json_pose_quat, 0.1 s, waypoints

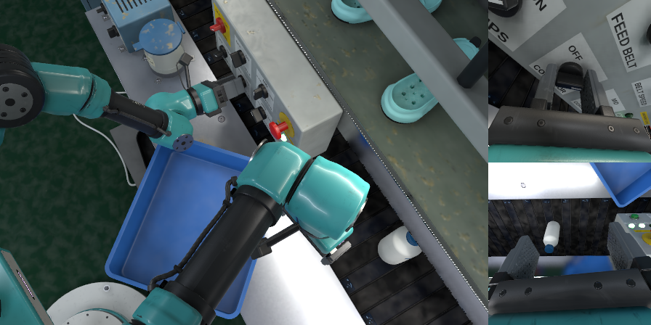R 686 -232 388, 0 0 -100, 0 100 0, 94. L 837 176 156, 98 -17 -10, -5 -71 70, 35. Camera 510 -289 1117, 21 28 -94, 78 -62 -1
{"right": {"position": [0.686, -0.232, 0.388], "rotation": [0.000, 0.000, -1.000, 0.000], "gripper": 0.094}, "left": {"position": [0.837, 0.176, 0.156], "rotation": [0.311, 0.707, 0.223, 0.595], "gripper": 0.035}}

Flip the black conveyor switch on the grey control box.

{"right": {"position": [0.688, -0.236, 0.386], "rotation": [-0.005, -0.022, -1.000, -0.007]}, "left": {"rotation": [0.307, 0.713, 0.225, 0.589], "gripper": 0.059}}
